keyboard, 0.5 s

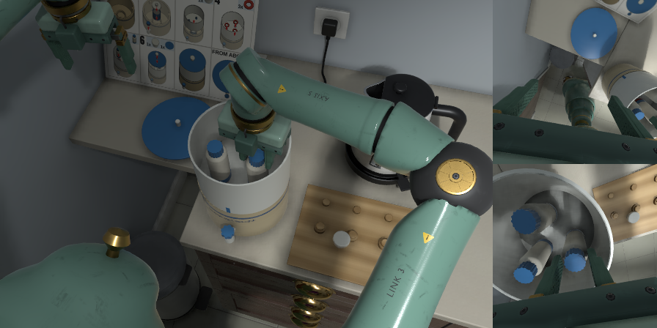R -22 676 409, -1 100 0, 92 1 -39, 39. L -299 566 548, 0 100 0, 99 0 -14, 110. Camera 919, -5 86 50, 100 6 0

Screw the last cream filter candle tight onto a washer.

R> e2 x39
